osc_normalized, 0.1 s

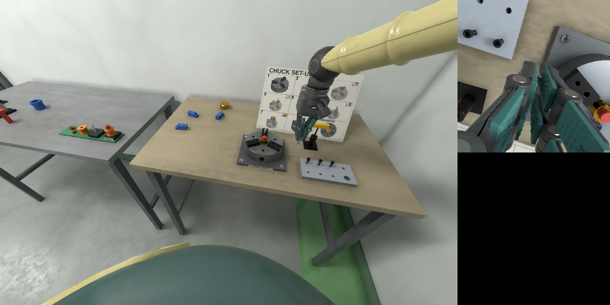R 646 204 152, -1 0 -100, -55 83 0, 7. Base. Head 44 44. Camera 110 56 523, 52 50 -69, 69 -72 0

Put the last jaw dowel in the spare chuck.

[-0.036, 0.135, -0.019, 0.001, 0.006, -0.014, 1.00, 0.000, 0.000, 0.000, 0.000, 0.000]
